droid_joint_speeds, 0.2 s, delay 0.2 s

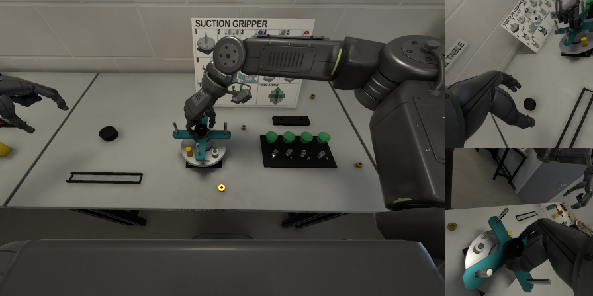R joints 97 21 -97 96 123 -59 -49, 420 60 131, 1 -1 -100, -43 90 -2, 29, tips 12 11 105, 13 68 106, 6 37 59, -9 34 52, -18 33 47. L joints 125 103 -99 121 100 -79 -4, 381 400 221, 0 0 -100, -91 42 0, 64, tips 12 -1 105, 20 -78 105, 5 -78 105, -9 -34 56, -18 -33 50. Torso joints 687. Base. Head 0 57. Camera 123 1 493, 54 0 -84, 0 -100 0

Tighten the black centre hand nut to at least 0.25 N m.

[0.01, 0.01, 0.00, 0.01, 0.01, 0.00, 0.00, 0.65, 0.000, 0.000, 0.000, 0.000, 0.000, 0.000, 0.000, 0.000, 0.000, 0.000, 0.000, 0.000, 0.000, 0.000, 0.000, 0.00, 0.00, 0.00, -0.01, 0.00, 0.00, -0.01, 0.20, 0.000, 0.000, 0.000, 0.000, 0.000, 0.000, 0.000, 0.000, 0.000, 0.000, 0.000, 0.000, 0.000, 0.000, 0.000, 0.000, 0.000, 0.000, 0.00, 0.00, 0.00]
